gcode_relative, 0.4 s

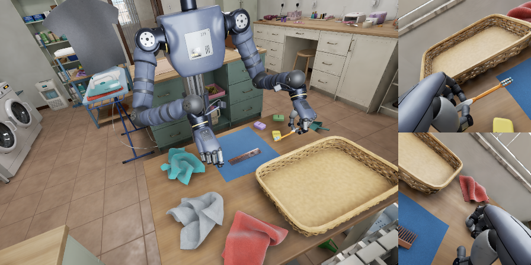R 551 -148 82, 0 0 -100, 100 1 0, 25, tips 17 19 107, 16 74 107, 6 44 74, -10 40 66, -21 39 60. L 538 227 54, 0 -23 -97, -100 0 0, 0, tips 18 -35 107, 19 -55 108, 6 -45 63, -10 -43 56, -22 -42 51. Base. Camera 1017 -300 584, -78 19 -59, 34 93 -15

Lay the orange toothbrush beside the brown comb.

T1 G91 G1 X0.0 Y0.0 Z0.0 A0.0 B0.0 C0.0 S25.1
T2 G91 G1 X-7.1 Y-36.8 Z11.8 A-5.6 B-0.2 C0.1 S0.0
